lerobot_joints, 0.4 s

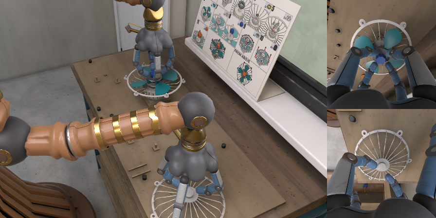R joints 76 5 -55 100 4 -103 25, 519 -436 76, 0 0 -100, 71 -70 0, 39, tips 0 -29 163, 146 0 158, 0 29 163, -143 0 160. L joints 31 43 -85 90 -137 93 132, 632 39 136, 0 0 -100, 23 97 0, 42, tips 0 31 178, 31 0 179, 0 -31 179, -31 0 179. Torso joints 572. Base. Camera 230 -881 819, 33 68 -65, 90 -43 0
{"right_j1.pos": 75.6, "right_j2.pos": 5.2, "right_j3.pos": -55.3, "right_j4.pos": 100.3, "right_j5.pos": 4.2, "right_j6.pos": -103.1, "right_j7.pos": 25.4, "right_grip.pos": 20, "right_thumb_x.pos": 0.0, "right_thumb_y.pos": -29.1, "right_thumb_z.pos": 163.0, "right_index_x.pos": 145.6, "right_index_y.pos": 0.2, "right_index_z.pos": 157.7, "right_middle_x.pos": -0.5, "right_middle_y.pos": 29.2, "right_middle_z.pos": 162.6, "right_ring_x.pos": -143.1, "right_ring_y.pos": 0.0, "right_ring_z.pos": 160.2, "left_j1.pos": 30.9, "left_j2.pos": 43.5, "left_j3.pos": -85.0, "left_j4.pos": 89.7, "left_j5.pos": -136.8, "left_j6.pos": 92.9, "left_j7.pos": 132.1, "left_grip.pos": 22, "left_thumb_x.pos": 0.0, "left_thumb_y.pos": 31.1, "left_thumb_z.pos": 178.5, "left_index_x.pos": 30.9, "left_index_y.pos": -0.1, "left_index_z.pos": 178.6, "left_middle_x.pos": 0.5, "left_middle_y.pos": -30.9, "left_middle_z.pos": 179.0, "left_ring_x.pos": -30.9, "left_ring_y.pos": -0.3, "left_ring_z.pos": 178.9, "t1.pos": 572.2, "forward.pos": 0.0, "left.pos": 0.0, "turn_left.pos": 0.0}

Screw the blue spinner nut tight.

{"right_j1.pos": 75.6, "right_j2.pos": 5.2, "right_j3.pos": -55.3, "right_j4.pos": 100.3, "right_j5.pos": 4.2, "right_j6.pos": -103.1, "right_j7.pos": 25.4, "right_grip.pos": 20, "right_thumb_x.pos": 0.0, "right_thumb_y.pos": -29.0, "right_thumb_z.pos": 163.0, "right_index_x.pos": 146.1, "right_index_y.pos": 0.2, "right_index_z.pos": 157.2, "right_middle_x.pos": -0.5, "right_middle_y.pos": 29.0, "right_middle_z.pos": 162.7, "right_ring_x.pos": -146.5, "right_ring_y.pos": 0.0, "right_ring_z.pos": 156.9, "left_j1.pos": 30.7, "left_j2.pos": 43.5, "left_j3.pos": -85.0, "left_j4.pos": 89.4, "left_j5.pos": -136.8, "left_j6.pos": 92.8, "left_j7.pos": 132.1, "left_grip.pos": 11, "left_thumb_x.pos": 0.0, "left_thumb_y.pos": 19.9, "left_thumb_z.pos": 178.5, "left_index_x.pos": 18.8, "left_index_y.pos": -0.1, "left_index_z.pos": 178.7, "left_middle_x.pos": 0.5, "left_middle_y.pos": -18.7, "left_middle_z.pos": 179.0, "left_ring_x.pos": -18.7, "left_ring_y.pos": -0.3, "left_ring_z.pos": 179.0, "t1.pos": 572.2, "forward.pos": 0.0, "left.pos": -0.1, "turn_left.pos": 0.0}
